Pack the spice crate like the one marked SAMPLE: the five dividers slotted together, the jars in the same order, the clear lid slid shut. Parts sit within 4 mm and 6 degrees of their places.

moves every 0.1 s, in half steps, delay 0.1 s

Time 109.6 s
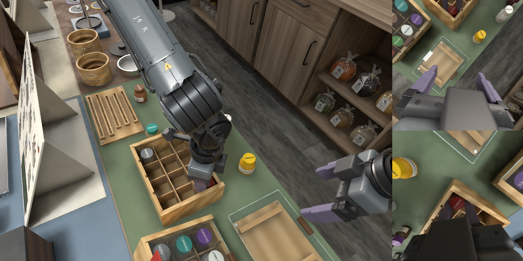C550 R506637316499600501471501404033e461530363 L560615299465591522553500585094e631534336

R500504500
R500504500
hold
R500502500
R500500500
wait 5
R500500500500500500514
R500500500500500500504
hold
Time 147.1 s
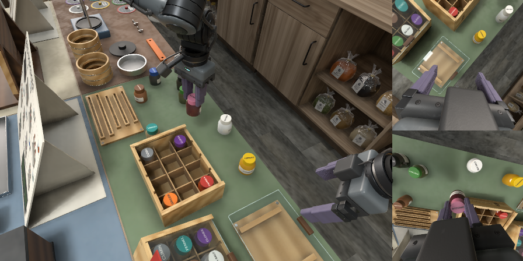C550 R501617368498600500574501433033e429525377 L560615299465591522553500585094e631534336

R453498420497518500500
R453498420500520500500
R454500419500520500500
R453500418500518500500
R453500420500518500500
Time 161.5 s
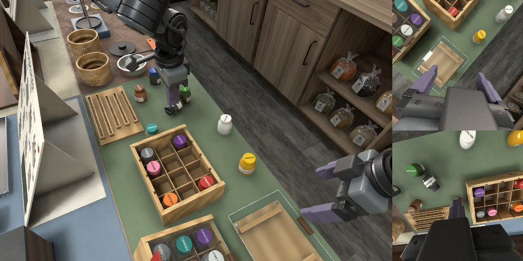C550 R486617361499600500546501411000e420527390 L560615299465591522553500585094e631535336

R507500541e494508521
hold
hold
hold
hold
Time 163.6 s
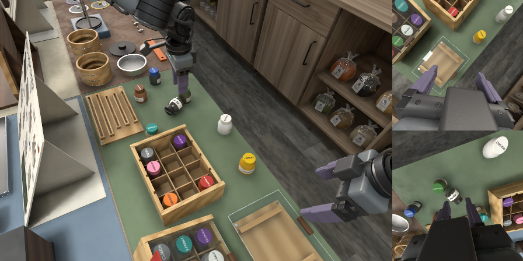C550 R491624392498600501535501406038e418533406 L560615299465591522553500585094e631535336

R512524565500510500500e497504530
R509532547500508500500
R505536526
R503532512
R502522501
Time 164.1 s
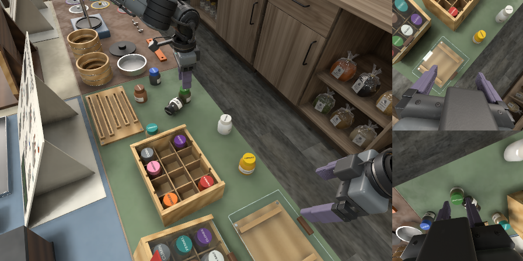C550 R494633405498600501529501404038e418536414 L560615299465591522553500585094e631535336

hold
hold
hold
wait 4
R499504502500502500506
R497506500
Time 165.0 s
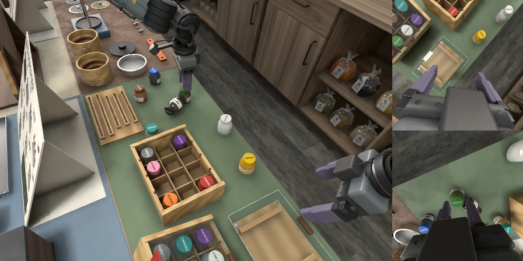C550 R494634405498600501529501404038e418536413 L560615299465591522553500585094e631535336

R497508500
R497512500
R500518500
R498524499
R498520499
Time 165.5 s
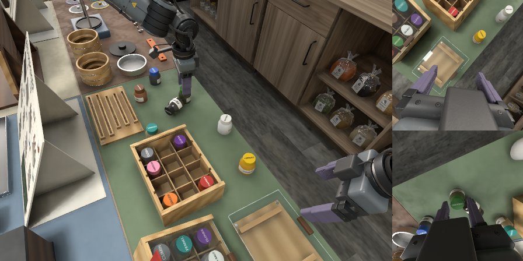C550 R493638405498600501528501404044e418536413 L560615299465591522553500585094e631535336

R500514500
hold
R500502500
hold
hold
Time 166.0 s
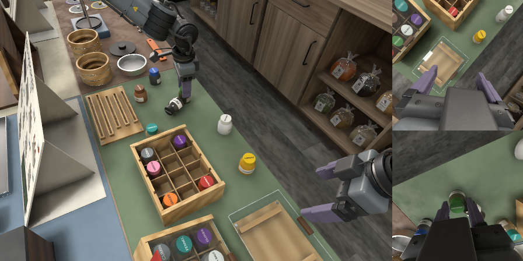C550 R493640405498600501528501404044e419537413 L560615299465591522553500585094e631535336

R500500500500500500460
R500500500500500500460
R500500500500500500460
hold
R500500500500500500466
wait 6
R500486500
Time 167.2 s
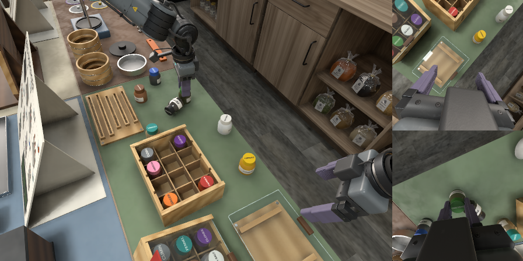C550 R493641405498600501528501404033e419537413 L560615299465591522553500585094e631535336

R500470500
R502454501
R500442503
R500434500
R501434496e496496499
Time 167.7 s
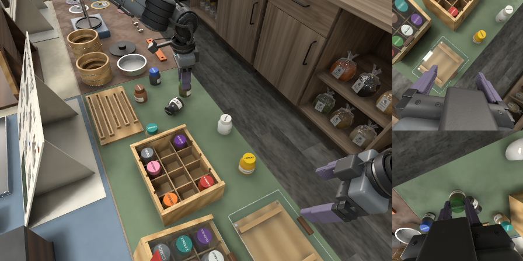C550 R493629405499600501528501404033e416534416 L560615299465591522553500585094e631535336

R504444478500498500500
R506458456
R507478439499496502500
R507494429499494502500
R509500426502494501500e524498427
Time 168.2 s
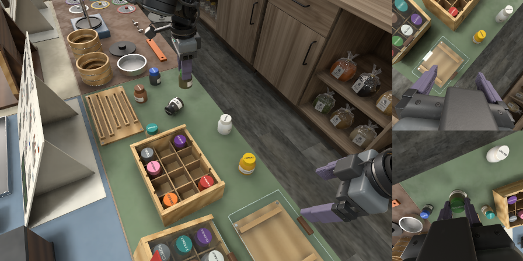C550 R494617397499600500530500405033e419536410 L560615299465591522553500585094e631535336

R510498425502494501500e520482409
R510496425500494500500e519470411
R511496427500494500500e516466421
R510498429500494500500e519468434
R510498429500494500500e521468438
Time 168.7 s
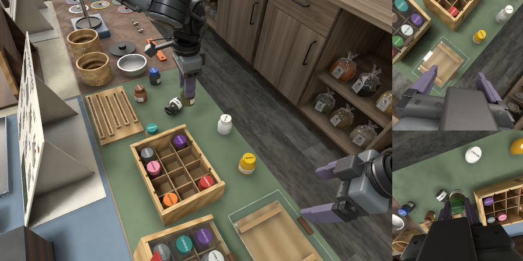C550 R497617375498600500536501407033e425529385 L560615299465591522553500585094e631535336

R509498426500494500500
R510498425500494500500
R510498425500494500500e523484464
R509498426498494499500
R511498427498496499500
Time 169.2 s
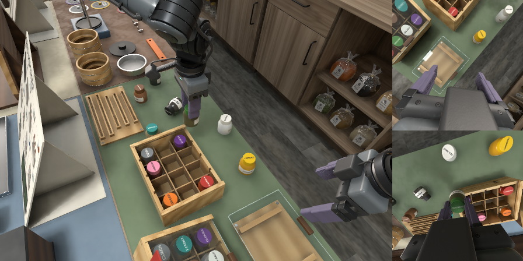C550 R499617356498600500541501409033e431525375 L560615299465591522553500585094e631535336

R511500430500496500500
R511500427500494500500
R509500426500494500500
R508500435499494502500
R506502446
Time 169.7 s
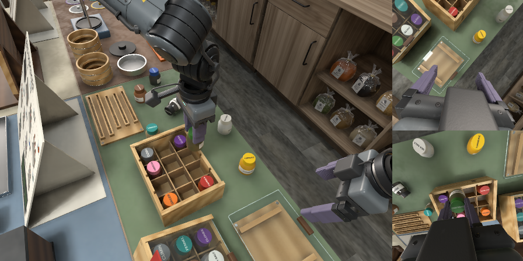C550 R502617336499600500545501411033e439522367 L560615299465591522553500585094e631535336

R506510466498498499500
R502514484
R501510496
R500504500
hold
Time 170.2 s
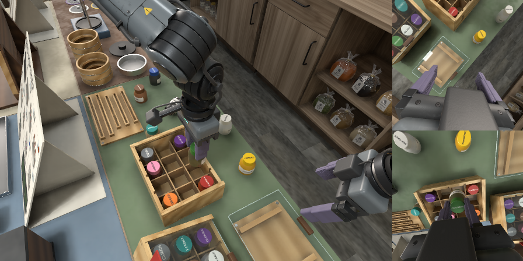C550 R503619328499600499547500412033e443522364 L560615299465591522553500585094e631535336

hold
R500500500
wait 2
R500500497502498501500
R502502494
R502504494
R501508498
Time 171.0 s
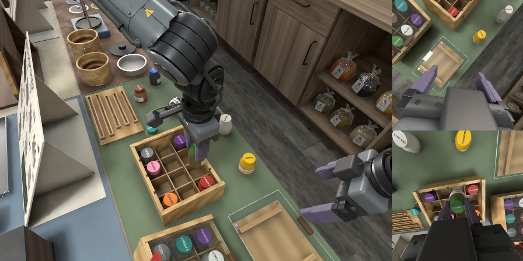C550 R503619327498600500548501412033e444522363 L560615299465591522553500585094e631535336

R499508502
R500508500
R498508499
R498508499
R498508499
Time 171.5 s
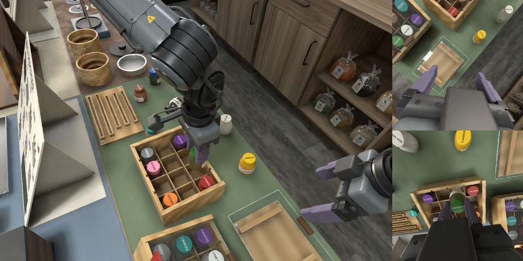C550 R504622327498600500548501412033e445523363 L560615299465591522553500585094e631535336

R500510500
R500512500
R500510500
R502510501
R502510501
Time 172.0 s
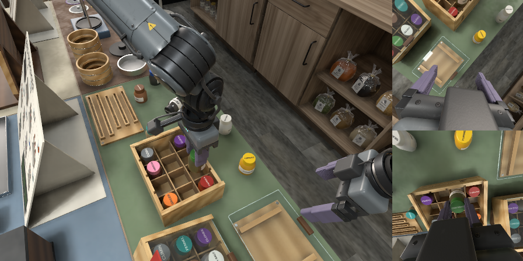C550 R503625327498600500548501412033e446524364 L560615299465591522553500585094e631535336

R500510500
R501510498
R503510500
R502510501
R497510500
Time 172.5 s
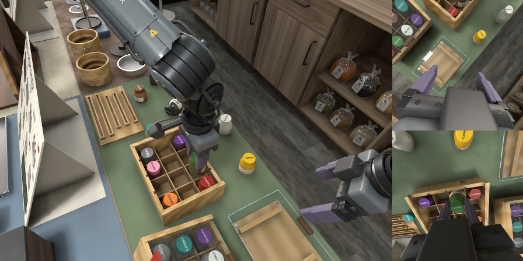C550 R504628327498600500548501412033e447526364 L560615299465591522553500585094e631535336

R497508500
R500508500
R502508501
R500508500
R498508499
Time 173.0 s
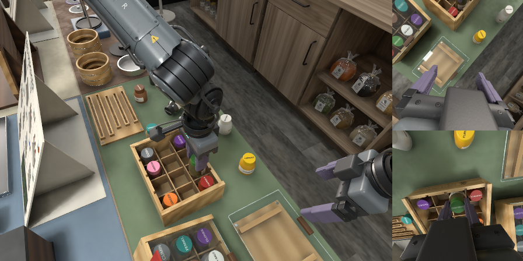C550 R504630327498600500548501412033e448527365 L560615299465591522553500585094e631535336

R500508500
R500510500
R500510500
R500510500
R500510500
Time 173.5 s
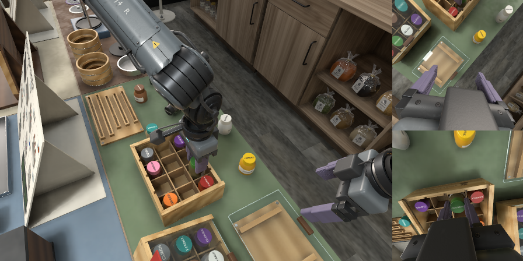C550 R503633327498600500548501412033e449528365 L560615299465591522553500585094e631535336

R501510498
R501510498
R500510500
R499510502
R499510502
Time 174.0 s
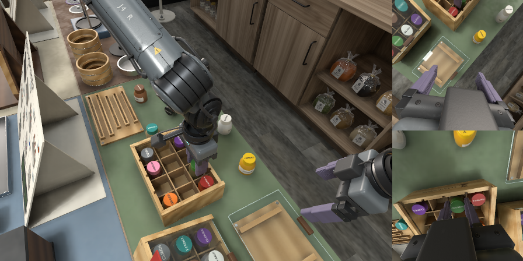C550 R503636327498600500548501412033e450529365 L560615299465591522553500585094e631535336

R500508500
R500508500
R500508500
R500506500
R500504500
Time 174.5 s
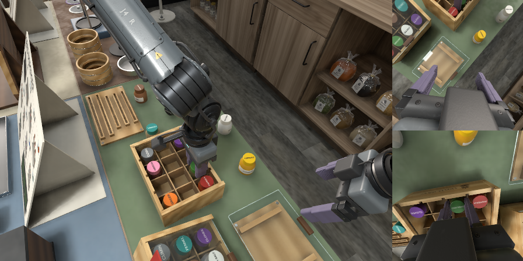C550 R504638327498600500548501412033e451530366 L560615299465591522553500585094e631535336

R500504500
R500504500
R498504499
hold
R500500500
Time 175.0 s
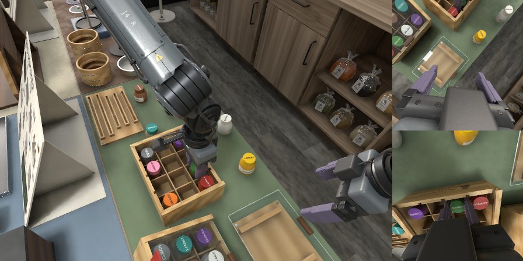C550 R504639327498600500548501412033e452530366 L560615299465591522553500585094e631535336

hold
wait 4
R500500500500500500514
R498500499500500500505
hold
hold
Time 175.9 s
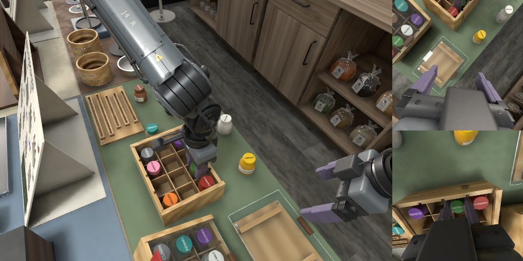C550 R503639327498600500548501412033e452530366 L560615299465591522553500585094e631535336

R500500500
hold
hold
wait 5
R500484500
R499464502
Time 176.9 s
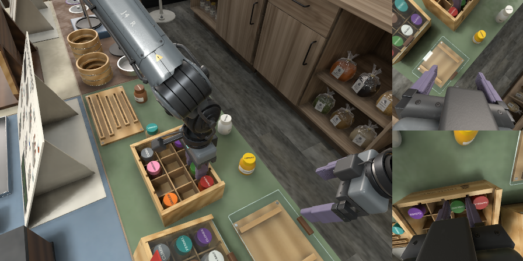C550 R503639327498600500548501412038e452530366 L560615299465591522553500585094e631535336

R494448505
R486446515500502500500
R466464534500506500500
R448488554503508500500
R440500565503510500500
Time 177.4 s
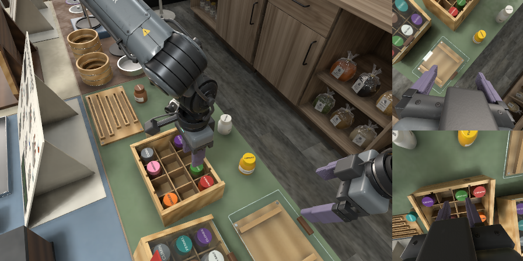C550 R500627331498600499546500411038e442526367 L560615299465591522553501585094e631535336

R440502565500510500500
R440504565500510500500
R440504565500510500500
R441504563500510500500e443484554
R442504561500508500500
